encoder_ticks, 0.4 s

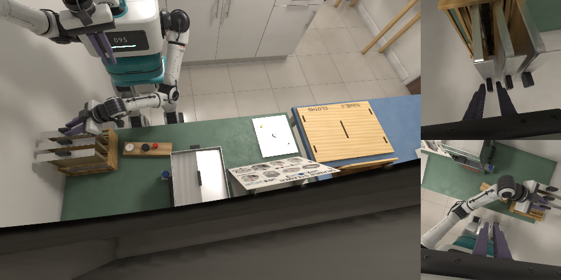R joints 145 18 -91 93 -40 98 -108, 302 -20 501, 8 4 -100, 15 -99 -3, 12. L joints 45 -14 -38 87 57 -78 149, 428 -258 277, -1 -87 -50, 100 -2 0, 28. Torso joints 371. Base. Camera 868 191 1056, -37 14 -92, 17 98 8
3698,2248,1016,3105,1589,3167,815,12,2558,1886,1614,3032,2695,1164,3744,28,371,0,0,2048

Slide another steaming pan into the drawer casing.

3697,2249,1016,3108,1588,3166,815,12,2565,1896,1573,3015,2707,1210,3752,28,372,0,0,2048
